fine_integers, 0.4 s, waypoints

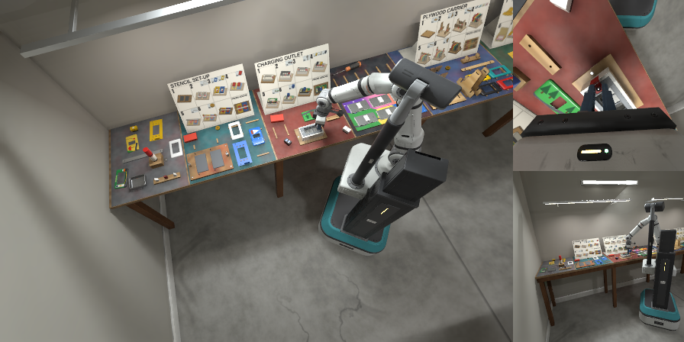R 139 423 49, 1 0 -100, -99 -11 -1, 12. Base. Camera -715 314 1226, 36 25 -90, 40 -91 -9
13943,42252,4909,-23418,20893,-70,1208,0,0,0

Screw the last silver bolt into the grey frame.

13939,42274,4891,-22734,21632,-67,2282,1,1,2
